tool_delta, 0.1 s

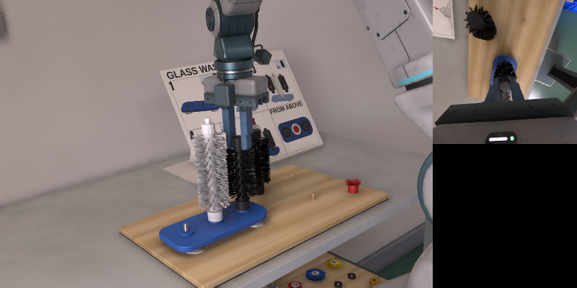R 23 264 864, 0 100 0, 81 0 -59, 23. Camera 434, -2 29 96, 100 7 0

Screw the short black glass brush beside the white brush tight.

R499500500500500506490
